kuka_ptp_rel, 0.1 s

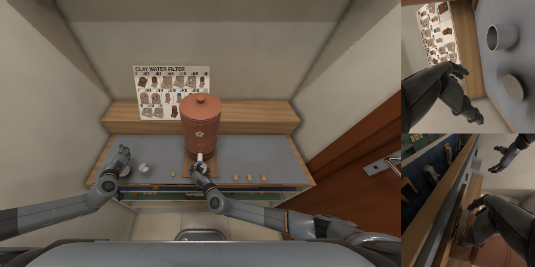R joints 13 36 -76 90 -80 -42 51, 447 -1 54, 90 -17 -40, 24 96 14, 43, tips 17 8 124, 27 89 125, 6 45 64, -14 43 56. L joints 4 86 -65 112 -51 -57 75, 456 418 130, 51 70 -50, -84 52 -12, 96, tips 17 13 122, 29 -106 123, 6 -107 124, -18 -106 121. Torso joints 775. Base. Head 0 50. Camera 127 0 725, 64 0 -77, 0 -100 0

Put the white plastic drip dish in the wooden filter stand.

R: PTP_REL {A1 0.00, A2 -0.02, A3 -0.09, A4 -0.28, A5 -0.30, A6 -0.04, A7 0.40}
R: GRIP(27.5)
